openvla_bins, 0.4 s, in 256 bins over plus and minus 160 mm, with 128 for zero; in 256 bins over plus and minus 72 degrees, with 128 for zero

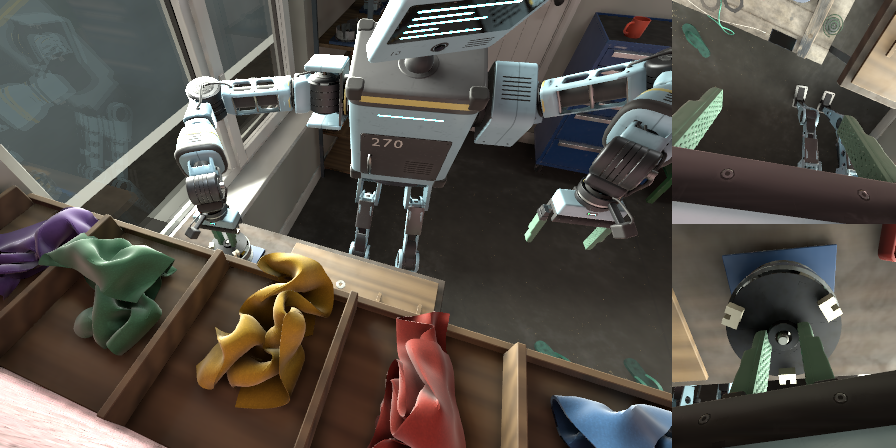R -315 50 950, 1 65 76, -98 -15 13, 27. L 481 33 705, 1 65 76, -98 -13 12, 110. Base. Camera 1685, -1 -65 -76

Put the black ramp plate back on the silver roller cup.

128 128 129 129 128 128 49 128 128 128 128 128 128 255 128 128 128
